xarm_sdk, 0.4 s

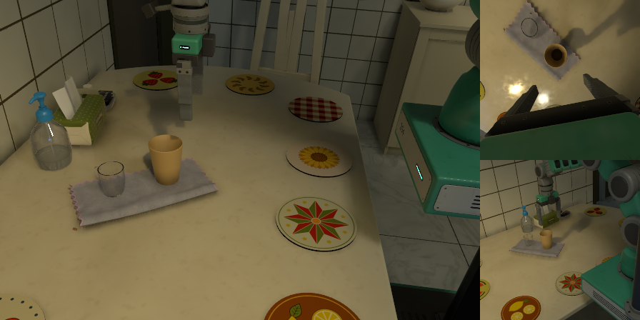R 629 18 972, 0 0 -100, 3 -100 0, 108. Camera 454 792 1357, 7 -83 -55, -99 -12 5
arm.set_servo_cartesian([629.0, 18.2, 972.2, -179.9, 0.2, 1.7])
arm.set_gripper_position(833)

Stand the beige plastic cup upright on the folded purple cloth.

finish()
